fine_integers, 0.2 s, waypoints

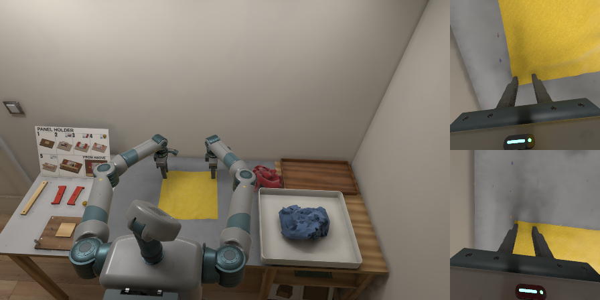R 788 -125 14, 0 1 -100, -100 -7 0, 38. L 772 161 14, 0 0 -100, -100 -4 0, 38. Base. Camera -354 -232 1349, 71 2 -70, 5 -100 2
78806,-12481,1443,-22955,21382,96,3834,77247,16101,1378,-22669,21740,12,3800,0,0,0

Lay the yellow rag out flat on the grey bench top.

78811,-12461,1032,-22952,21383,100,3834,77211,16131,1061,-22598,21800,-11,3802,1,3,-5
